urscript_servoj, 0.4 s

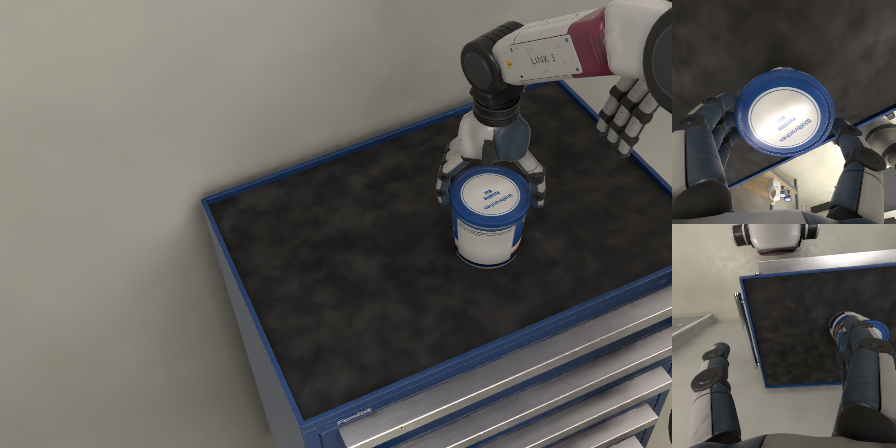R joints 155 -3 46 85 -19 -73 -41, 459 26 245, 0 0 -100, 0 100 0, 126, tips 0 -75 145, 23 74 147, 0 74 147, -23 74 147. L joints 149 -13 -9 94 20 -54 37, 550 219 117, 0 0 -100, -64 -77 0, 113, tips 0 67 145, 23 -61 147, 0 -64 146, -23 -61 147. Torso joints 230. Camera -146 671 982, 64 -20 -75, -39 -92 -9
servoj([2.7034, -0.0525, 0.8015, 1.4877, -0.3305, -1.2756, -0.7207]) # right
rq_move(0) # right
set_thumb([0.000, -0.075, 0.145]) # right
set_index([0.023, 0.074, 0.147]) # right
set_middle([0.000, 0.074, 0.147]) # right
set_ring([-0.023, 0.074, 0.147]) # right
servoj([2.5985, -0.2220, -0.1652, 1.6424, 0.3462, -0.9458, 0.6525]) # left
rq_move(26) # left
set_thumb([0.000, 0.067, 0.145]) # left
set_index([0.023, -0.061, 0.147]) # left
set_middle([0.000, -0.064, 0.146]) # left
set_ring([-0.023, -0.061, 0.147]) # left
set_torso([0.230])

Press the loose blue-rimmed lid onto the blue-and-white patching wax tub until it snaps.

servoj([2.7025, -0.0530, 0.8013, 1.4858, -0.3306, -1.2765, -0.7212]) # right
servoj([2.5943, -0.2230, -0.1651, 1.6447, 0.3468, -0.9374, 0.6527]) # left
rq_move(60) # left
set_thumb([0.000, 0.031, 0.147]) # left
set_index([0.023, -0.043, 0.148]) # left
set_middle([0.000, -0.042, 0.149]) # left
set_ring([-0.023, -0.043, 0.149]) # left
